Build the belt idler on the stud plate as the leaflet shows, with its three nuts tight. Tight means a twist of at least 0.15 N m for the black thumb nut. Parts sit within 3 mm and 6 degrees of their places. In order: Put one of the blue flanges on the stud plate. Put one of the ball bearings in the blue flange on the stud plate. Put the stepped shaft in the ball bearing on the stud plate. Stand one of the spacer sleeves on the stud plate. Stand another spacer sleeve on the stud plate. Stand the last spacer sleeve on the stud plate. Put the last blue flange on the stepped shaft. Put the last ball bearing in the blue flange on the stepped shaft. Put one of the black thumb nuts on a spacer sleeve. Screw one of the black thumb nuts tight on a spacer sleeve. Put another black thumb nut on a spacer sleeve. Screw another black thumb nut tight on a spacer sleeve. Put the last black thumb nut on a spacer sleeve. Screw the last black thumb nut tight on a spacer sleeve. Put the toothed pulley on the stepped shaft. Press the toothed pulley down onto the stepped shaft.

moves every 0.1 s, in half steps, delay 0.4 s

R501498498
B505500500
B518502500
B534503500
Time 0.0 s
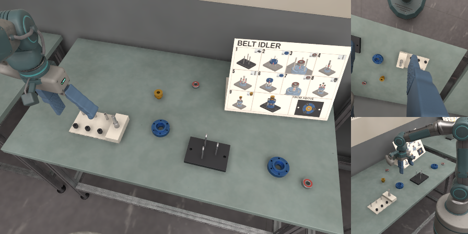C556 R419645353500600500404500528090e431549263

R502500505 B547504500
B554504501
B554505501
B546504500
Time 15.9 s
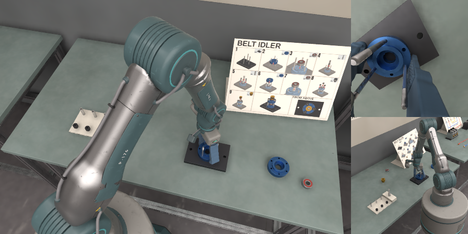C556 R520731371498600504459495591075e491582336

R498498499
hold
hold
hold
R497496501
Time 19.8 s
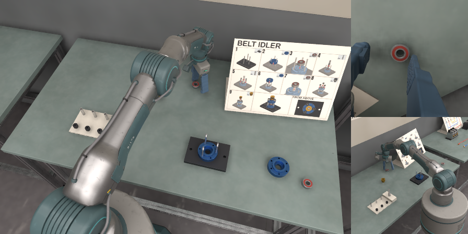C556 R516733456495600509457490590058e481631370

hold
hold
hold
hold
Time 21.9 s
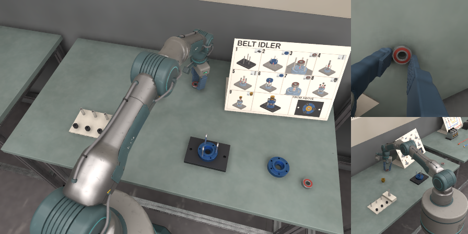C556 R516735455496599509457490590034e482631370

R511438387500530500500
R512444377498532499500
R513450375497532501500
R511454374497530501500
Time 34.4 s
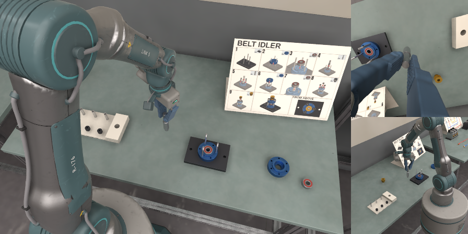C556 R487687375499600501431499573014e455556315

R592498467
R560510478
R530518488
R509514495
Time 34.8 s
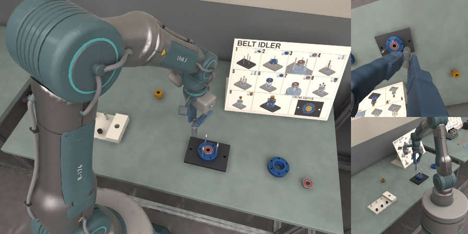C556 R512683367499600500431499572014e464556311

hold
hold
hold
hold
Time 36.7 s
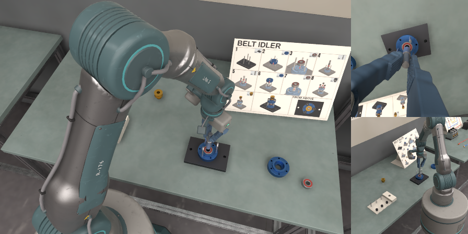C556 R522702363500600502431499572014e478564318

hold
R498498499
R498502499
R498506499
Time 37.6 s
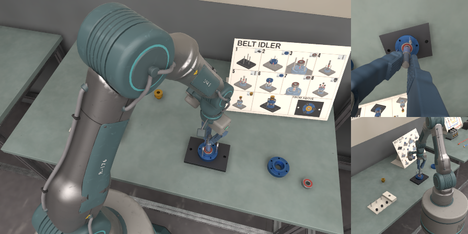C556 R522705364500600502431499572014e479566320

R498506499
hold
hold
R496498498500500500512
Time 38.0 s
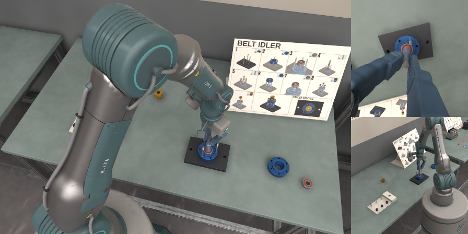C556 R522707364500600502431499572014e481567321

hold
hold
hold
hold
hold
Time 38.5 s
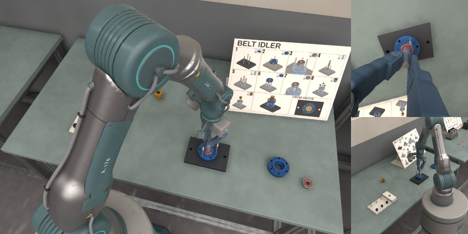C556 R522708364500600501431499572014e481568322

R496492500
R496468500
R489446504500498500500
R456446516500490500500
R415464532500480500500
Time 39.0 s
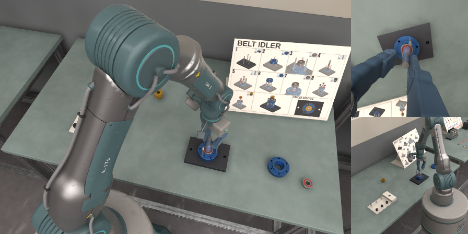C556 R522708364500600501431499572026e481568322

R387486544500472500500
R379500547500472500500
R377512546500472500500
R379516547500472500500
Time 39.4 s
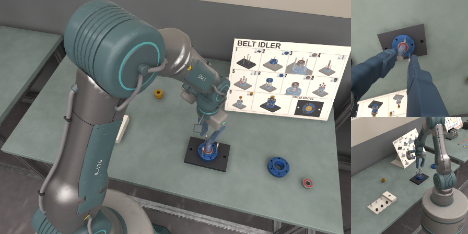C556 R517700366500600502428499569026e476564319

R379518547499472502500
R379518547499472502500
R377518546501472503500
R377518546501472503500
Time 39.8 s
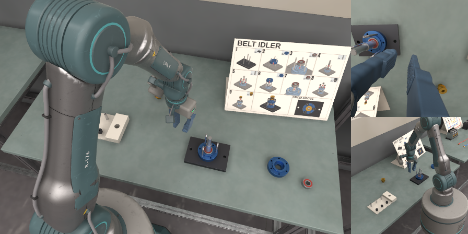C556 R493700375501600501415500553026e464561322

R379520547501472503500
R379522547501472503500
R380522548501472503500
R381522546501472503500
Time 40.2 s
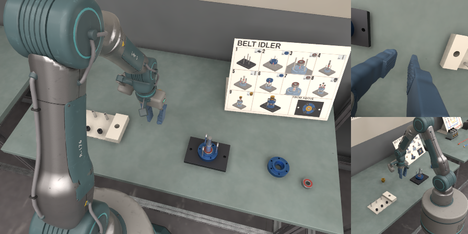C556 R468704385501600500407501536026e454562330

R381526546501472503500
R384530545501474503500
R398534539502484501500
R420536532
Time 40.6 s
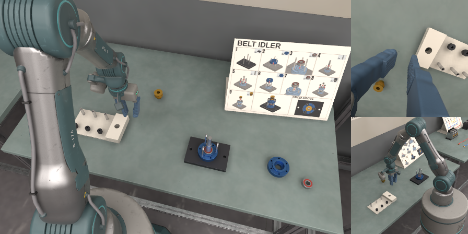C556 R444708395501600500401501517026e443566338

R450534520501498503500
R475530510
R493518501
R499506497
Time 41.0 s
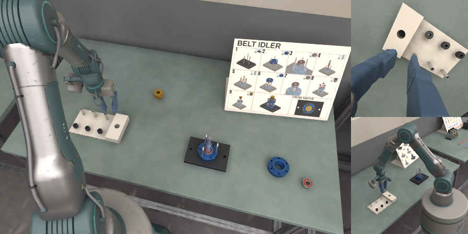C556 R422715403501600500400501503026e430573346

hold
hold
hold
hold
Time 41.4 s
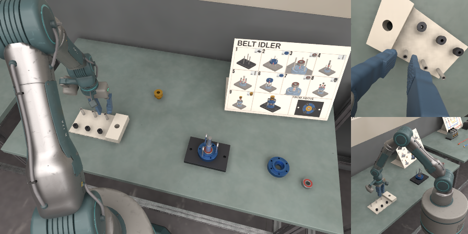C556 R417720405500600500400500502026e426578351

R503498499
R505498498
hold
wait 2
R500520496500500500495
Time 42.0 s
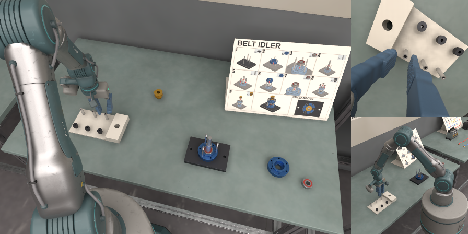C556 R417720405500600500400500502026e426578351

R500542496
R502548496
R505532498
R506514496
hold
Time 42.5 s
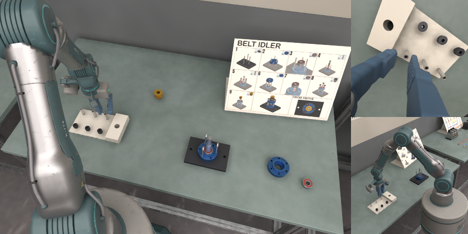C556 R417721405500600500400500502026e426578352

hold
hold
R499498497500502500485
hold
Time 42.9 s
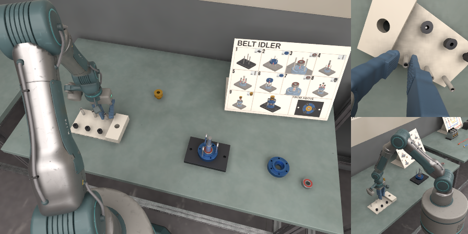C556 R418729405500600500400500502021e426583356

R501498498
hold
hold
hold
R501492498
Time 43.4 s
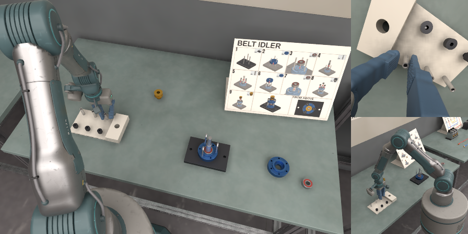C556 R418729405500600500400500503020e426583356

R507468495500498500500
R522444491500496500500
R561434476502494501500
R596440463500492500500
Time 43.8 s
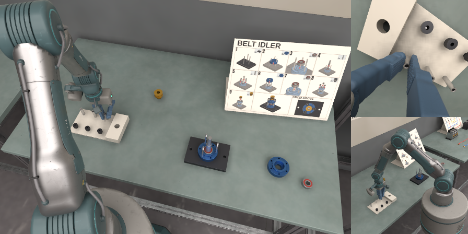C556 R418729405500600500400500503010e426583356

R620450456500490500500
R625458455498490499500
R627464451498490499500
R627466451498490499500
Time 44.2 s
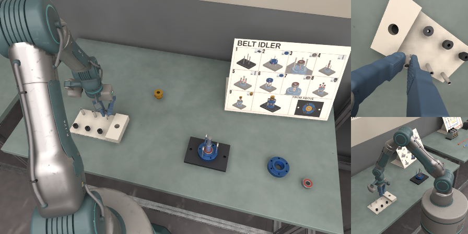C556 R423721403500600500400500500010e430577351

R629466452499490497500
R628468454499490497500
R627470451499490497500
R627470451499490497500
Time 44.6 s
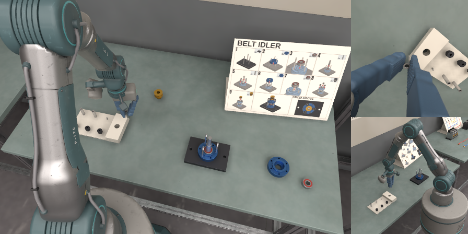C556 R447712395499600501400499493010e444569341

R629470452499490497500
R628470454498490499500
R628474454498490499500
R625478455499490497500
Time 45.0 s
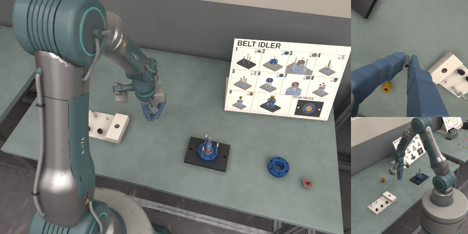C556 R473706386499600501401499486010e456564332

R615488456
R598498464
R565512476
R536518486
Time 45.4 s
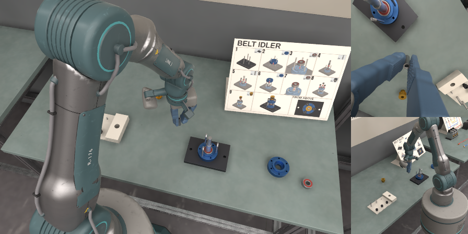C556 R499700377499600501402499479010e467563325

R512514495
hold
hold
R496498498500498500500
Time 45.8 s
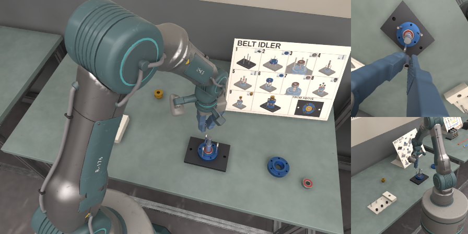C556 R519700370499600501403499477010e476565322

hold
hold
R498498499
hold
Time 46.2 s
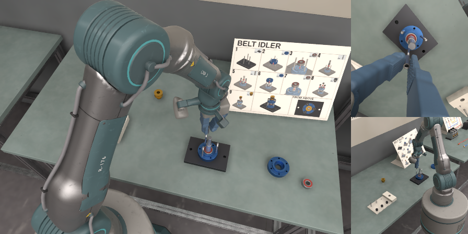C556 R521702369500600500403500477010e478566322

hold
R496498500
hold
R494498499
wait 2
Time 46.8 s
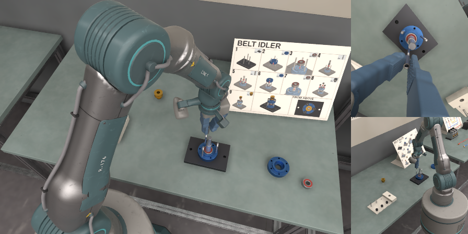C556 R521702369500600500403500476010e478566323

R498496499
R498498499
R499504497
R497508496
R497510496499500502500
R496508498
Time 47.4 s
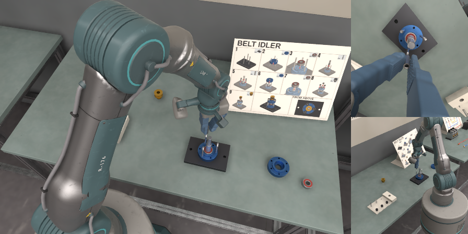C556 R520702369500600500403500476010e478566323

R496508498
R496506498
R498508499
R498506499
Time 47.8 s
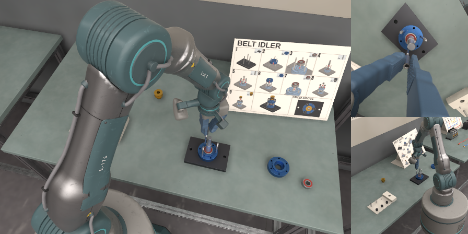C556 R520704369499600500403499476010e479567323

hold
hold
hold
R496520498
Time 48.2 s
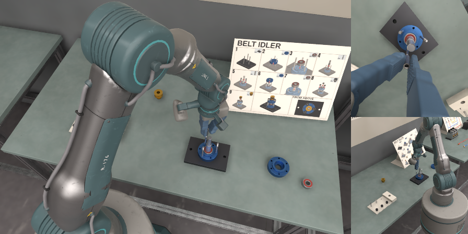C556 R520706369499600500403499476010e480568324

R498544499
R498562499
R498562499
R498550499
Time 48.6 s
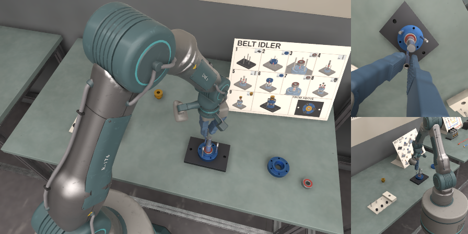C556 R520707369499600500403499476010e480568325

R496534498
R496514498
hold
R498498499
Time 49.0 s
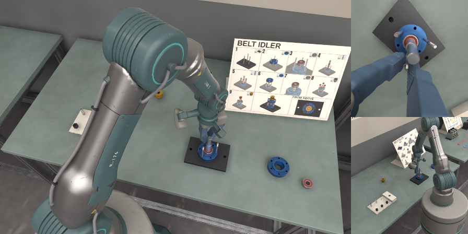C556 R520719369499600500403499476010e485574330

hold
hold
R498496499500500500511
R496496498
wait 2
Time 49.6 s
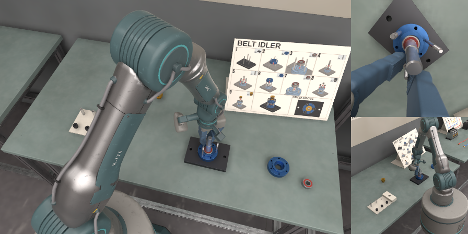C556 R520723369499600500403499476010e487577332

hold
R496498498
R496484498
R496458498
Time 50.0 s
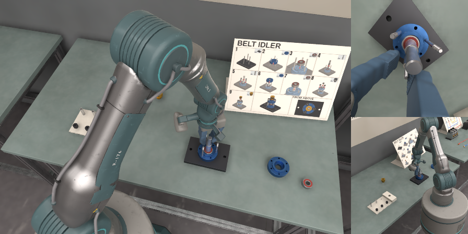C556 R520722369499600500403499476021e487577332

R496430498
R496412498
R480416504500504500500
R452432516500508500500
R416458530500512500500
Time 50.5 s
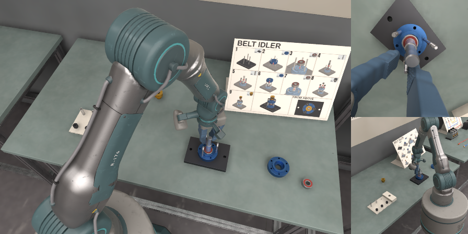C556 R520717369499600500403499476021e485575331

R392480538498514499500
R379496541498516499500
R377506542500518500500
R377510542502518501500
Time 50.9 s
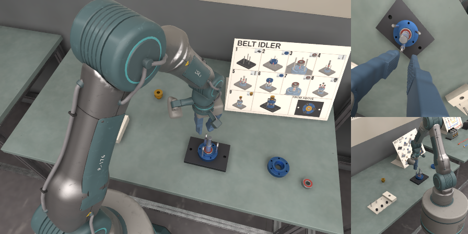C556 R514702371499600500402499479021e476566324

R377512542501516503500
R377512542501516503500
R377514542502516501500
R377516542502518501500
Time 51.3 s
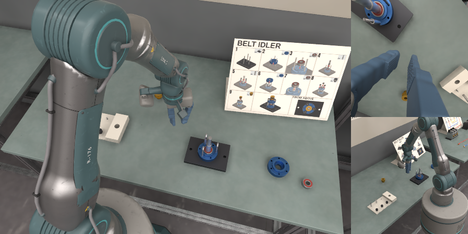C556 R490702380501600499400500491021e464563327

R377514542502518501500
R379514543501518503500
R379514543501516503500
R379516543501516503500
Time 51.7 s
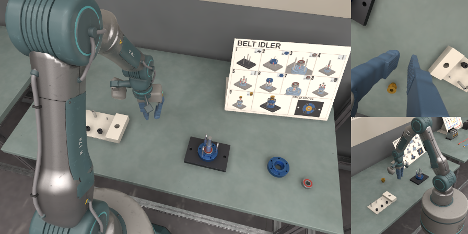C556 R465705388501600500400501502021e453564332

R379518543502516501500
R380520544502516501500
R381522542502516501500
R392526538501514503500
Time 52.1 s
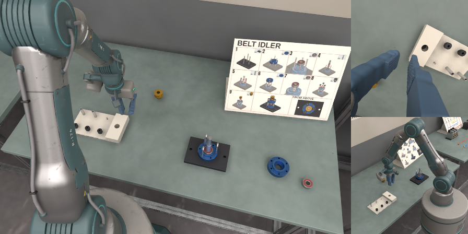C556 R441708397501600499401501514021e441567339

R407530534
R435534524
R462532513
R487524505
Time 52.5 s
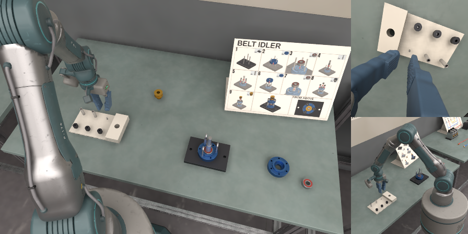C556 R416712405502600500403502526021e428573346

hold
hold
hold
hold
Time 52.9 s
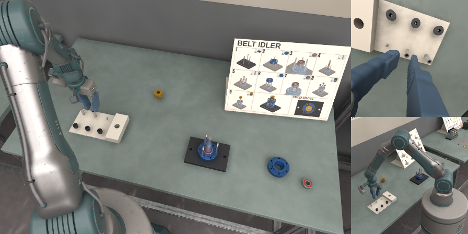C556 R404719410501600499404501527021e420580352

hold
hold
R502498496
R504496496
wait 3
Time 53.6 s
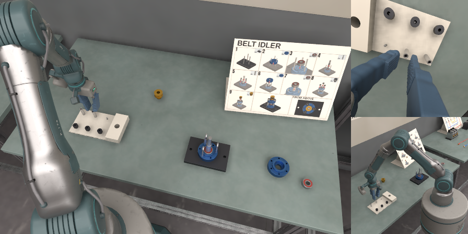C556 R404720410500600500404500527021e419581353

R497522496
R496544496
R500550496
R504534497
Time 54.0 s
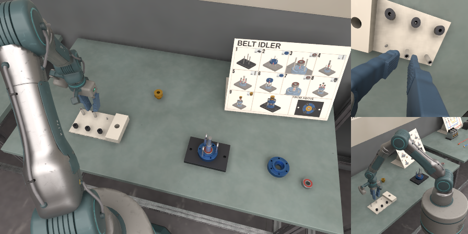C556 R405720410500600500404500527021e420581352

R506516496
hold
hold
hold
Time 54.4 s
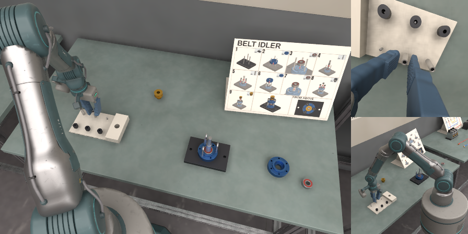C556 R404728410500600499404500527021e418585356

R501498498500500500485
hold
hold
hold
R504482496502504501500
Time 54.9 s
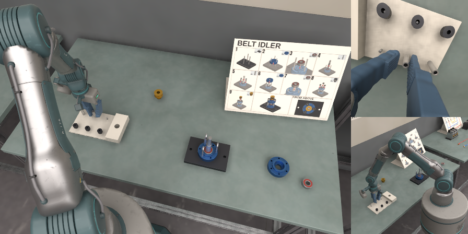C556 R404730409500600500404500527021e418586357

R512454493502508501500
R540436482500518500500
R579434466498534499500
R612446455498544499500
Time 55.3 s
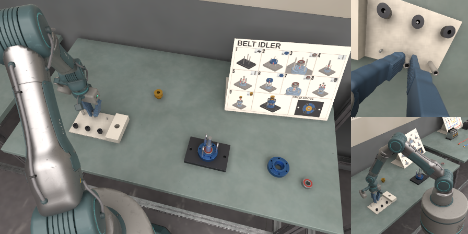C556 R405730409500600500404500528011e418586357

R623454449498548499500
R626462448499548497500
R626464448499548497500
R628466449499548497500
